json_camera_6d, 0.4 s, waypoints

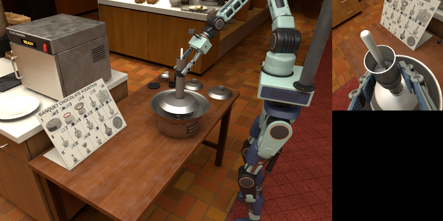R 78 -210 1358, -60 80 6, -54 -46 70, 52. Base. Camera 923, 1 -84 -54
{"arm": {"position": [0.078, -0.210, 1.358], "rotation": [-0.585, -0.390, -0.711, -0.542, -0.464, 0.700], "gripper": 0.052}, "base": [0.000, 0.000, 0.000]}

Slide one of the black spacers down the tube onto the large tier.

{"arm": {"position": [0.078, -0.201, 1.364], "rotation": [-0.585, -0.389, -0.711, -0.542, -0.465, 0.700], "gripper": 0.038}, "base": [0.000, 0.000, 0.000]}
